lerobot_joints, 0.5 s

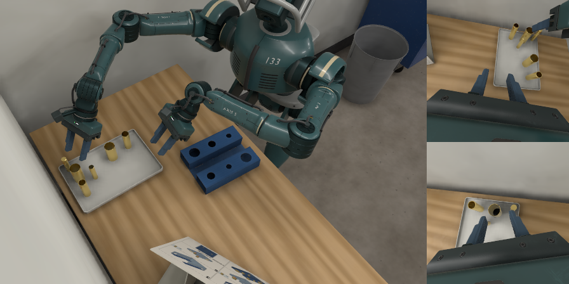R joints 102 36 -100 67 85 -62 -151, 688 -250 115, 54 4 -84, 8 -100 1, 48. L joints 104 15 -90 97 67 -74 -112, 530 -54 156, 61 -22 -76, -35 -94 -1, 40. Torso joints 253. Base. Camera 959 444 1099, -47 -33 -82, -62 78 4
{"right_j1.pos": 102.2, "right_j2.pos": 35.7, "right_j3.pos": -99.9, "right_j4.pos": 67.0, "right_j5.pos": 84.7, "right_j6.pos": -62.5, "right_j7.pos": -150.8, "right_grip.pos": 44, "left_j1.pos": 104.2, "left_j2.pos": 14.5, "left_j3.pos": -90.5, "left_j4.pos": 97.4, "left_j5.pos": 66.6, "left_j6.pos": -74.1, "left_j7.pos": -112.5, "left_grip.pos": 36, "t1.pos": 252.7, "forward.pos": 0.0, "left.pos": 0.0, "turn_left.pos": 0.0}

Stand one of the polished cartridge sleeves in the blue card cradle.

{"right_j1.pos": 100.1, "right_j2.pos": 26.5, "right_j3.pos": -99.6, "right_j4.pos": 52.9, "right_j5.pos": 85.7, "right_j6.pos": -64.5, "right_j7.pos": -151.4, "right_grip.pos": 44, "left_j1.pos": 104.2, "left_j2.pos": 14.5, "left_j3.pos": -90.4, "left_j4.pos": 97.4, "left_j5.pos": 66.7, "left_j6.pos": -74.1, "left_j7.pos": -112.6, "left_grip.pos": 36, "t1.pos": 252.7, "forward.pos": -0.1, "left.pos": 0.1, "turn_left.pos": 0.0}
